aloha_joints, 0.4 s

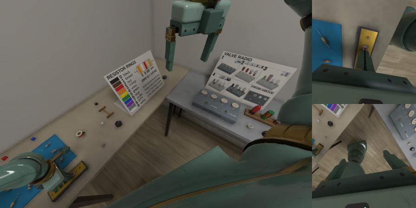R joints 130 54 -88 118 -107 135 -161, 341 -230 462, 0 0 -100, 0 -100 0, 110. L joints 85 64 -123 119 81 -67 23, 331 311 39, 0 1 -100, -87 -49 0, 3. Torso joints 377. Base. Camera 122 -32 610, 58 -26 -77, -41 -91 0
[1.490, 1.114, -2.142, 2.077, 1.412, -1.176, 0.394, 0.03, 2.262, 0.940, -1.530, 2.061, -1.866, 2.350, -2.805, 1.00, 0.377, 0.000, 0.000, 0.000]

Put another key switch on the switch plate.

[1.489, 1.115, -2.141, 2.076, 1.411, -1.173, 0.392, 0.00, 2.263, 0.939, -1.530, 2.059, -1.866, 2.351, -2.806, 1.00, 0.377, 0.000, 0.000, 0.000]
